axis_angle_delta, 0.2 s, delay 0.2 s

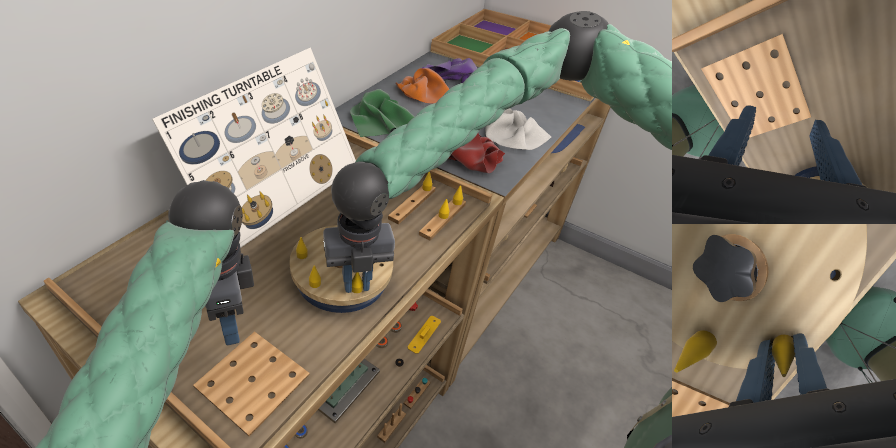R 620 168 76, 0 0 -100, -50 -86 0, 21. L 642 402 134, 0 1 -100, 93 -36 0, 55. Camera 162 564 761, 59 -45 -67, -61 -80 0

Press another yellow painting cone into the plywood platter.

right position: 0.1 0.0 -0.1; rotation: 0.00 1.00 0.00 0.2; gripper: 3.2
left position: 0.0 0.0 0.0
